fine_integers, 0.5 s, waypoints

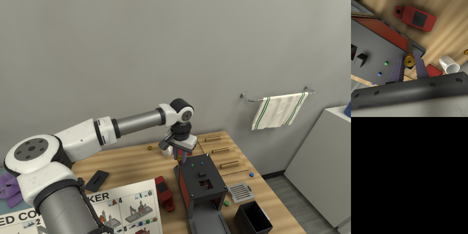R 662 -135 189, 0 0 -100, 67 74 0, 24. Base. Camera 256 -20 679, 80 -19 -57, -23 -97 0
66215,-13540,18853,-11332,-29248,4,2364,0,0,0

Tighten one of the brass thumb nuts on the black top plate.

66130,-13682,18742,-25700,-17809,9,0,-1,-31,-3
